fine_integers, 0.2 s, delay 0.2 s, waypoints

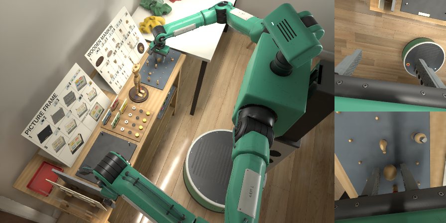R 635 -287 32, 0 0 -100, 100 -5 0, 40. L 436 564 366, 0 0 -100, 0 -100 0, 110. Base. Camera 245 717 1252, 15 -48 -86, -93 -36 4
63500,-28672,3248,-22787,-21583,-36,4038,43640,56374,36563,31398,5,-38,11000,0,0,0

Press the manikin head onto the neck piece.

63478,-28643,3229,-22843,-21582,-18,38,43613,56378,36564,31403,11,-21,11000,19,2,-2
